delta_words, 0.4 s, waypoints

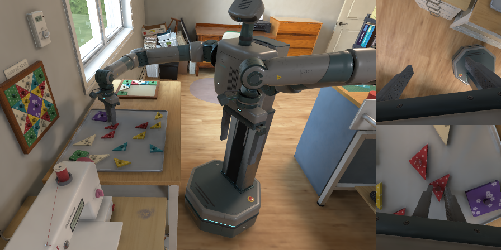R -386 704 1051, 0 100 0, -76 0 65, 28. L 185 477 582, 0 100 0, -51 0 86, 128. Base. Camera 1594, 3 56 83, 100 -5 0

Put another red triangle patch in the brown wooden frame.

R down 20 L right 0 tipaway 0 B500500500
